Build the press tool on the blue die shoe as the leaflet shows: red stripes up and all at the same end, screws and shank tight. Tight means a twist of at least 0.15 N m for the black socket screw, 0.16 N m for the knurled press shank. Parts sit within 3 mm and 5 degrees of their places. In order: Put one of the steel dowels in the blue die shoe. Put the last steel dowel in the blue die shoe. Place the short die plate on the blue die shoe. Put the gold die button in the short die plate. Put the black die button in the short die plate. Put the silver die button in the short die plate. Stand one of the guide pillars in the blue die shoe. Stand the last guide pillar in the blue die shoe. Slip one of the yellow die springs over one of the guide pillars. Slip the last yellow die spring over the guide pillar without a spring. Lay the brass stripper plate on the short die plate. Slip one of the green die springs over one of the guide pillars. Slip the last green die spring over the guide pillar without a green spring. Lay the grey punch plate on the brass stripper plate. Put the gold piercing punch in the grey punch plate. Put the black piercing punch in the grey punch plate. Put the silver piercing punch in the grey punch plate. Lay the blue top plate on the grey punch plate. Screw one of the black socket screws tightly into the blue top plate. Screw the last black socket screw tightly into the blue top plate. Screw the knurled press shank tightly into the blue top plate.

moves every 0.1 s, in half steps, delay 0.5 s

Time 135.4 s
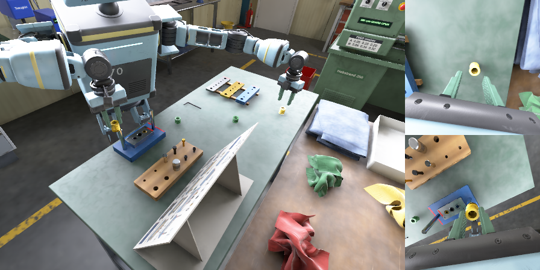C542 R428622398500600500423500436027e358557366 L609647486500600500565500424046e543588524

hold
hold
R500500496
R500500494
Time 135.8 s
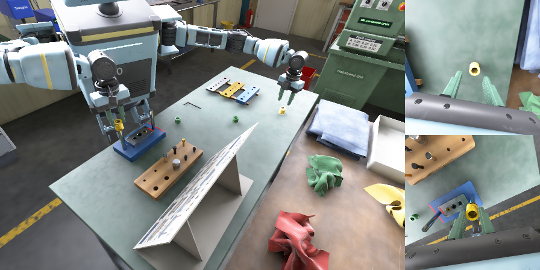C542 R429625402500600500424500435027e361558365 L609647486500600500565500424046e543588524

hold
hold
R500502500
R500504500
R500506500
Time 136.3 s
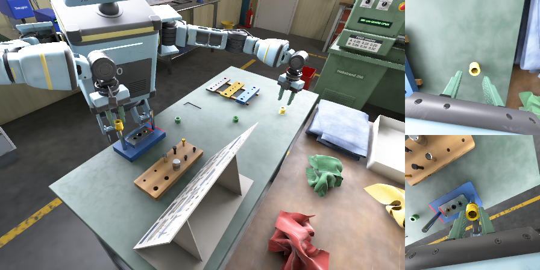C542 R429625401500600500424500435027e361558365 L609647486500600500565500424046e543588524

R500508500
R500510500
R500510500
R500508502
R500508502
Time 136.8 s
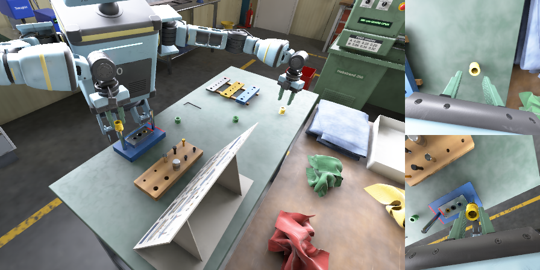C542 R429625401500600500424500435027e361559365 L609647486500600500565500424046e543588524

hold
hold
hold
R500512500
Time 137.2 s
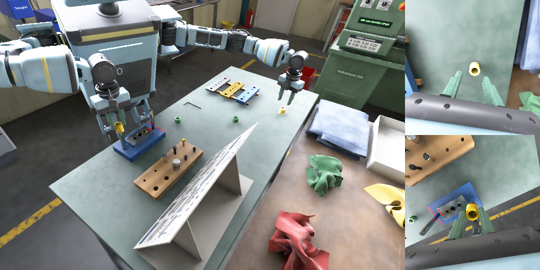C542 R429627401500600500424500435027e361560365 L609647486500600500565500424046e543588524

R500528500e506506498
R498542500
R500550500
R500554500
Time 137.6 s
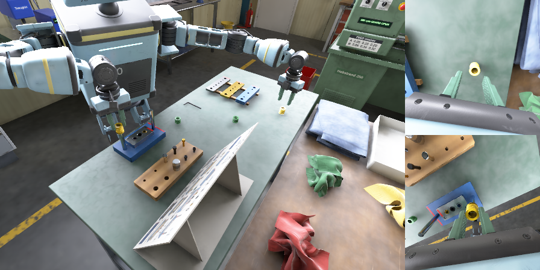C542 R429628401500600500424500435027e361560365 L609647486500600500565500424046e543588524

R500558500
R500552498
R500544498
R500534500
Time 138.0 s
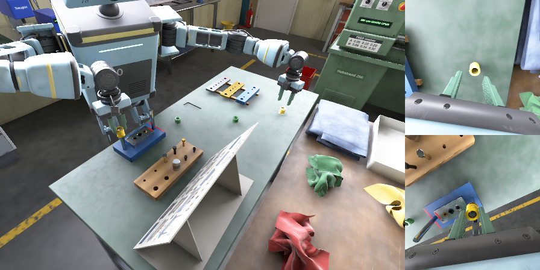C542 R429635401500600500424500435027e363564364 L609648486500600500565500424046e543589524

R500524500
R500512498
hold
hold
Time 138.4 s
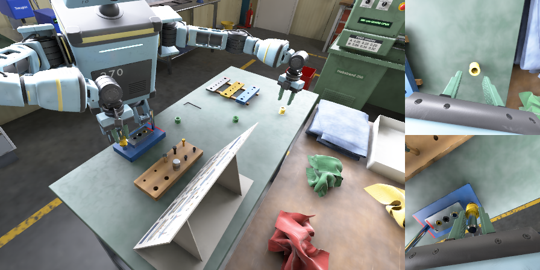C542 R429646401500600501424500435027e364569363 L609647486500600500565500424046e543589524

R500500500498500500516 L500506500
R500496500 L500510500
R500478500e498480502 L500516500
R500454500e494468504 L500518500
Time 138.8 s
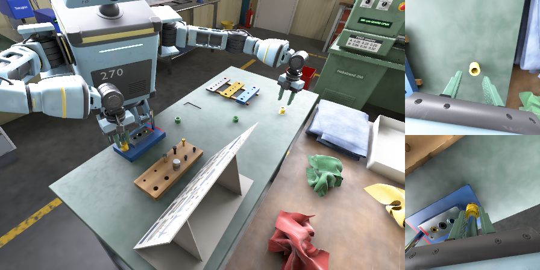C542 R429651401500600501424501435027e365573363 L609647486500600500565500424046e543589524

R500430500e488458505 L500514500
R500414498e484454507
R491406489e467454508
R477412478e455462509
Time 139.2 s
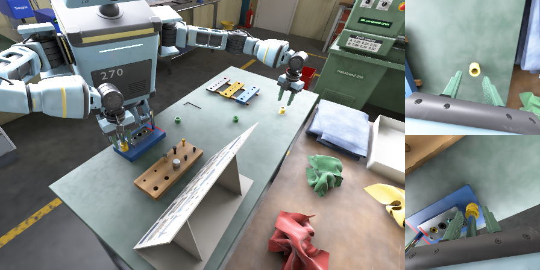C542 R429651401500600500424500435043e365572363 L609648486500600500565500424046e543589524

R459434459e431476507
R444460440e411498506
R435486430e403516508
R431500427e405518514
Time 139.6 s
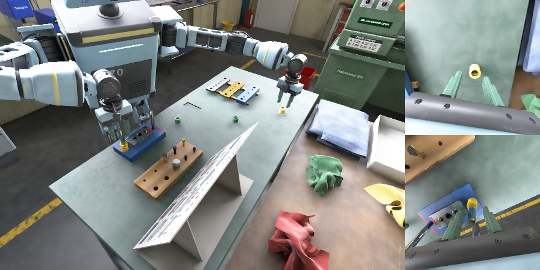C542 R429637400501600500424500435043e363564364 L609651486500600500565500424046e543590524

R429512427
R429512425
R433514427
R438516436
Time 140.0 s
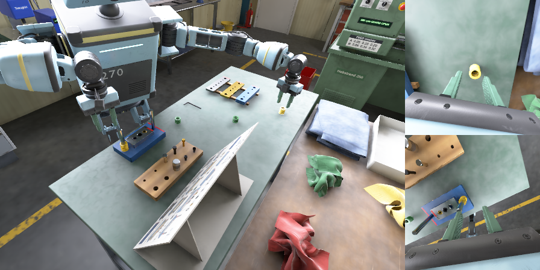C542 R421622392500600500424500435043e348559366 L609652486500600501565501424046e543590524

R459526457
R479532479
R493522491
hold
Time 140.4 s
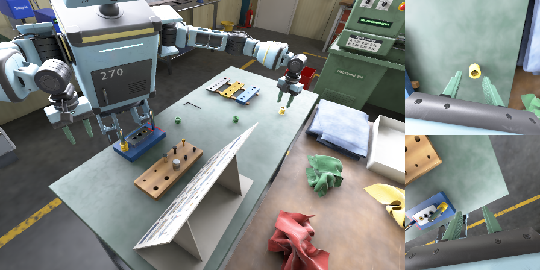C542 R405624376501600500424501435043e328565369 L609651486500600500565500424046e543590523

hold
hold
L504508498
L508518495
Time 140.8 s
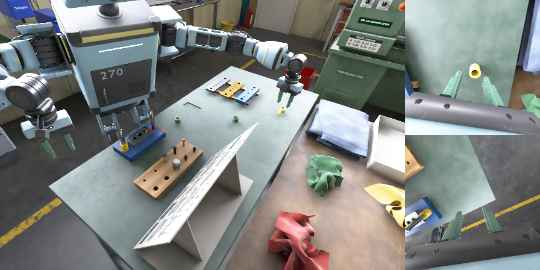C542 R396629366500600500424500435043e319570373 L609651486500600500565500424046e543590524

L506526494
L502528498
L500524500
L500516500
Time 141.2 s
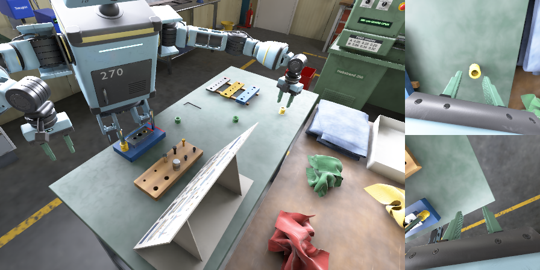C542 R395630366500600500424500435043e318570373 L610651486500600500565500424046e543590524

L500510500
hold
hold
hold
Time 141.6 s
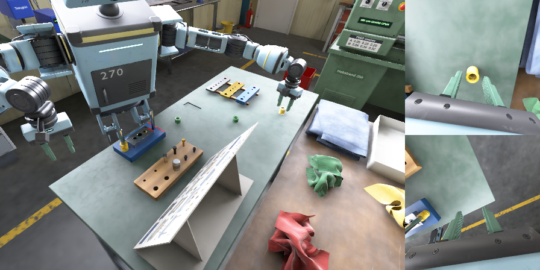C542 R396630366500600500424500435043e318570373 L610657485500600500565500424046e542592520

L500500500500500500460
L500500500500500500460
L500500500500500500464
hold
hold
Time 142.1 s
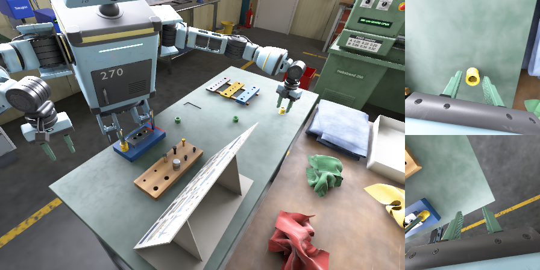C542 R396630366500600500424500435043e318570373 L611658485500600500565500424046e542593519

hold
L492476497
L482456493
R500500500 L461458487
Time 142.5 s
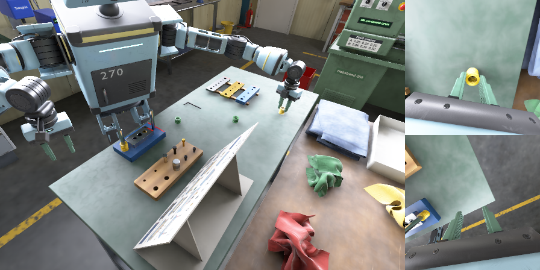C542 R396630366500600500424500435043e318570373 L611658485500600500565500424028e542593519

L437472482
L421478477
L410480472e492484554
L402480469e493482546
L398480469
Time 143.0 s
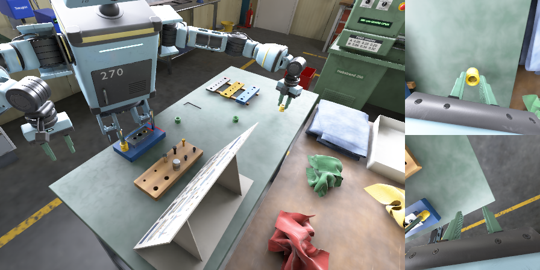C542 R396630366500600500424500435043e318570373 L608653484500600500565500424028e542591523

L396482467
L396478465
L396480467
L398480467
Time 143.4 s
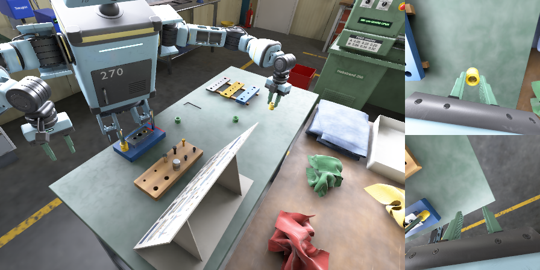C542 R396630366500600500424500435043e318570373 L590648478501600501565500424028e541589536

L400478467
L400478465
L400480465e508494474
Re500494500 L398480467e508496466
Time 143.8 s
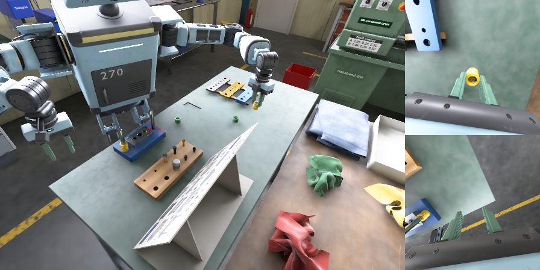C542 R396630366500600500424500435043e318570373 L568643471501600500565500424028e540587543

L398478467e509502458
L396478467e509504451
L396480465e508504436
L398480465e507502428
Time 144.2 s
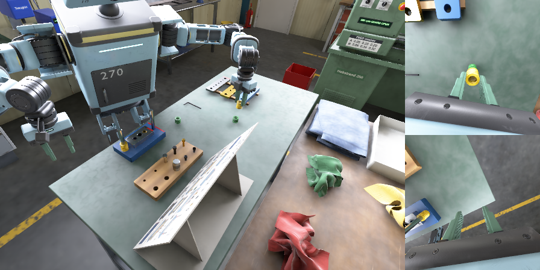C542 R396630366500600500424500435043e318570373 L546639464500600500565500424028e540587542

L398480467
L398480469
L398478469
L398478469
